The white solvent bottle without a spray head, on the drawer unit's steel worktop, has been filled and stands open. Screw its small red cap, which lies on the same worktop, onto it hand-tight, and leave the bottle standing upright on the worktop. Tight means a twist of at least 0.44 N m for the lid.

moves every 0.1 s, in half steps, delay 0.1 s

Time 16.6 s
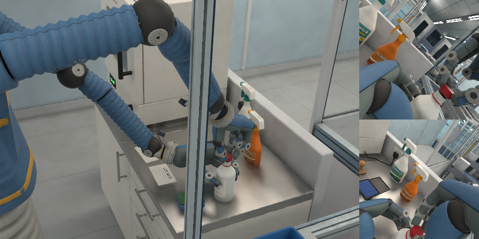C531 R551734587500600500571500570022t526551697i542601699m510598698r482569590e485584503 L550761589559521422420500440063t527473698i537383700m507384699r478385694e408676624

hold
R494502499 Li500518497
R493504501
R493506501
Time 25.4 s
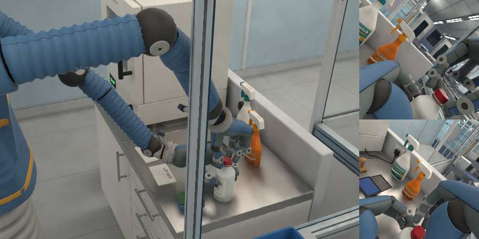C531 R550740588500600500571500570041t526541698i542608700m511608699r482564606e486590502 L550761589558521422420500440063t526473698i536384700m507384700r478385693e408675625

R494498495t500507500i499493500m500495501
R495498493t500513500i499487500m500489501
Rt500513500i500487500m500488500
R494498495t500503499i500498499m500499499
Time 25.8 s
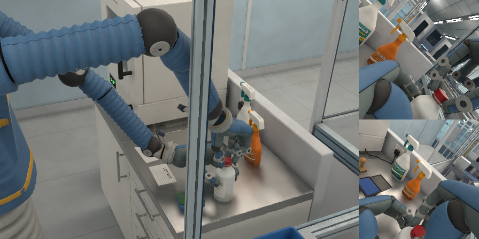C531 R550740587500600500571500570025t526549699i542599701m511600701r482564606e486590501 L550761589558521422420500440063t527473698i536384700m507384700r478385693e408675625

Rt501513495i499497497m500497496r500501497
Rt502523492i498492496m499492495r500500495
Rt503526491i498488496m499488495r500500495
R494498499500504500500t503526492i498485496m499486495r500500495 L487490500
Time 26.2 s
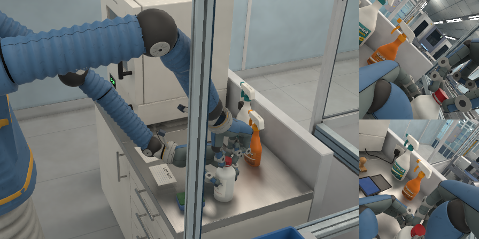C531 R550740587500600500571500570022t526552697i542600699m510601699r482565602e486590501 L550761589558521422420500440063t527473698i536384700m507384700r478386693e408675625

R494498499500522500500r500500495
R494498499500548500500r500501495
R496498500500574500500t503526491m500488495r500501496e481510562
R496498500498592499500t503527491r500501496 Lt499469494
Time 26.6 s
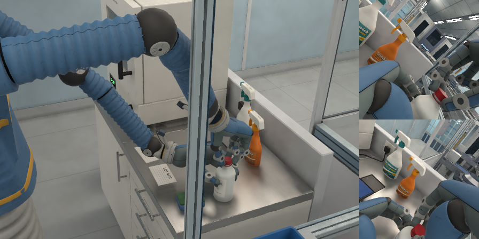C531 R550740587500600501586500550022t526552697i542599699m510600699r482566596e486590504 L550761589558521422420500440063t528473698i536383700m507384700r478386693e408674626

R496498500498602499500r500501496
R496498500496604500500
R496498500496606500500r500502498
R496498500496604500500
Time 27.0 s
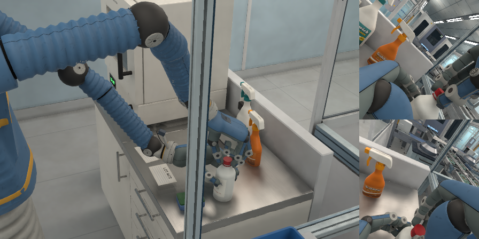C531 R550740587500600502599501487022t526552697i542599700m511600699r482567592e480593520 L550761589558521421420500440063t528473698i536383700m507384700r478386693e408674626

R496496500496596500500r500502498
R496496500496586500500
R496496500496576500500
R494496499496566498500
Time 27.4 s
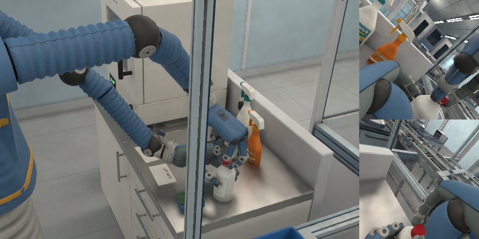C531 R550740587499600500576501435022t526552697i542599700m511600699r482569590e474608532 L550761589558521422420500440063t527473698i536384700m507384700r478386693e409674626

R493496496498554499500
R491496495499534497500
hold
hold
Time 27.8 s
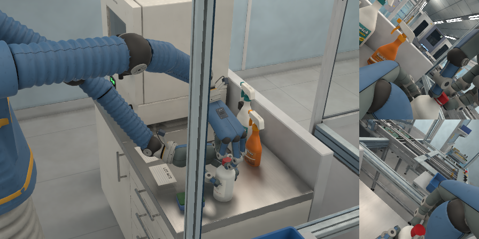C531 R550741588500600500556500417022t526552697i542599700m511599699r482569590e469620538 L550761589558521422420500440063t527473698i536384700m507384700r478386693e408674626

hold
R497494494500496500500t503522493i498489496m500491496
R496494495500490500500t501508498i499496499m500497499
R497494496500474500500t500499500i500501500m500501500
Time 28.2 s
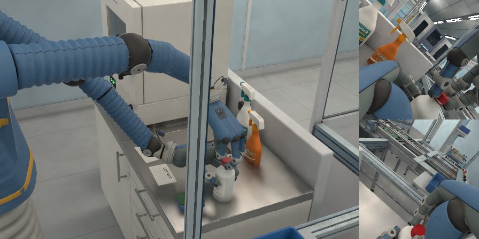C531 R550741587500600499559500419022t527551697i542599699m511600699r482569590e470618537 L550761589558521422420500440063t527473698i536384700m507384700r478386693e408674625

R497494496500456500500t499498500i500502500m500502500
R497494496500440500500t499498500i500503500m500503500
R497496496502426501500t499497500i500504500m500504500
R496496498502416501500t500494500i500507500m500506500r500497507
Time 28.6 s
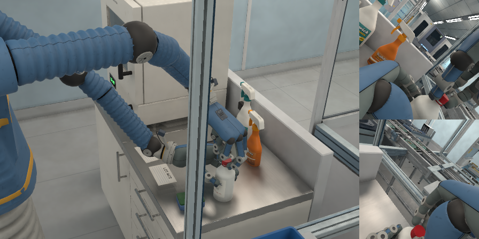C531 R550741587501600499582499443030t526547698i542602700m511603699r482569590e475605530 L550761589558521422420500440063t526473698i536384700m507384700r478385693e408674625

R497496496502402501500t500493500r500498508
R494494499502390501500t500494500m500503501r500499510
R492494498501380503500t500498500i499501500r500499509
R490496497501376503500t500501500r500498507
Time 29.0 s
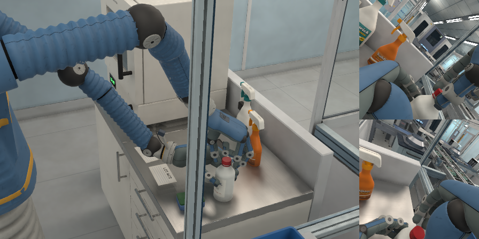C531 R551740587501600499600499507042t526540698i542608700m511608700r482566601e481591517 L550761589558521422420500440063t526473698i536384700m507384700r478385693e408675625

R489498494501386503500r500498505 Lt499470494m500510497r501505499
R489498494503402504500
R491496495504434502500
R493494496504466500500
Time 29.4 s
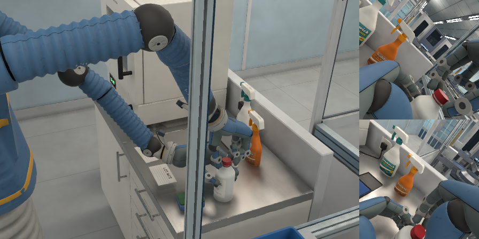C531 R550741587500600498576501565041t526541698i541608700m511608700r482564606e485589505 L550761589559521422420500440063t526473698i536384700m507384699r479385693e408674626

R494496499
hold
hold
Rm500499500
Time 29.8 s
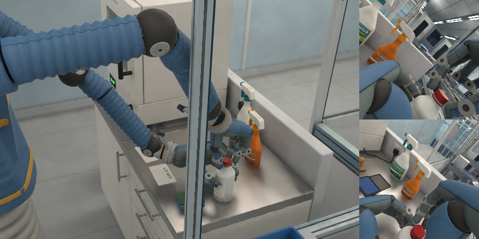C531 R550740587500600500573500569041t526541698i541608700m511608700r482564606e486591501 L550761589558521422420500440063t526473698i536384700m507384699r479385693e408675625

Rt500505500i500496500m500495500
R496500500
Ri500496500m500495500
Rt500504500i500495500m500495500
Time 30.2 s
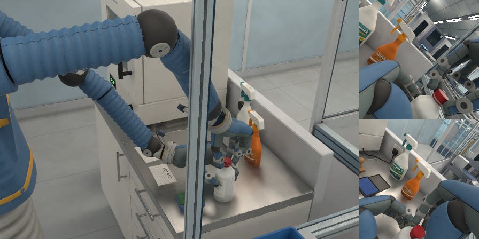C531 R550740587500600500573500569032t527546698i541604700m511603700r482564606e486591501 L550761589558521422420500440063t526473698i536384700m507384699r479385693e408675625

Rt500499500m501495500
Ri500495500m501494500
Ri500495500m500494500
Ri500495500m500500499
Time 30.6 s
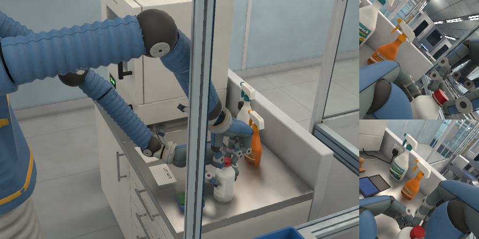C531 R550740587500600500573500569027t526544698i541598700m511597700r482564606e486591501 L550761589558521422420500440063t525473698i536384700m507384699r479385693e408674626

Ri500495500
R493500496500506500500t500507499i500498499m500496498
R493500496499528502500t501516497i499494498m499490498r500501496
R493500496499558502500r500500495
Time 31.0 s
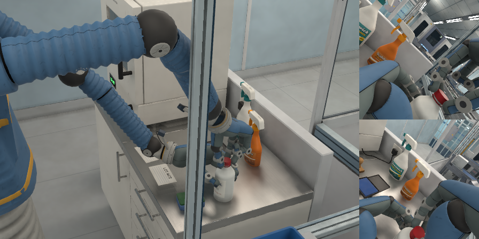C531 R550740587500600501576500565024t526546698i542596700m511596699r482565605e486591502 L550761589559521422420500440063t525473698i536384700m507384699r479385693e408675625

R496498500498588499500t502517496i499493498m499491497r500500495e473510583 Lt501469494i501517496
R495498502498610499500t502519495i499492497m500490496r500500495
R495498502496622498500t502523493i498491496m500489495r500501495
R493498501496624500500t503526493i498490497m499488495r500501496
